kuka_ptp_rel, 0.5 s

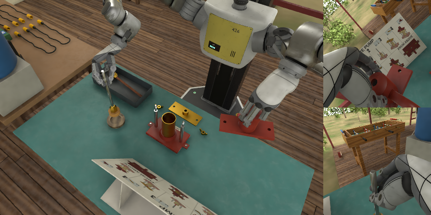R joints 113 74 -98 102 -111 56 -58, 712 -222 255, 46 46 -76, 71 -71 0, 3, tips 17 41 134, 25 60 135, 7 61 135, -11 46 60. L joints 85 73 -38 89 -95 94 -155, 612 288 356, 0 0 -100, -98 17 0, 43, tips 14 -21 134, 26 -80 136, 7 -80 136, -11 -47 60. Torso joints 531. Base. Camera 1078 298 878, -50 -36 -79, -59 81 1

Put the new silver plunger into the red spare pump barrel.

R: PTP_REL {A1 6.84, A2 -0.91, A3 3.75, A4 -6.97, A5 10.29, A6 6.81, A7 -9.96}
R: GRIP(0.0)
L: PTP_REL {A1 0.08, A2 -0.02, A3 0.00, A4 -0.17, A5 0.02, A6 0.06, A7 -0.11}
L: GRIP(28.0)
SET_torso({t1 -1.1})
